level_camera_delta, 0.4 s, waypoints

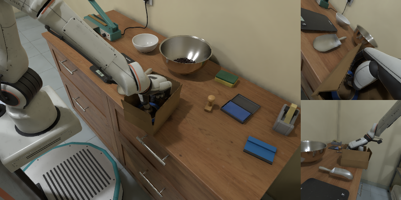R 9 650 621, 9 100 2, 45 -6 89, 29, tips 22 40 177, 34 91 179, 9 90 178, -14 58 83, -32 59 74. Camera 681, 0 71 71, 100 0 0

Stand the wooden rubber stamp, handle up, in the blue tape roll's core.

R500500500500500500514t500493499i500508499m500508500r500500508l502497509
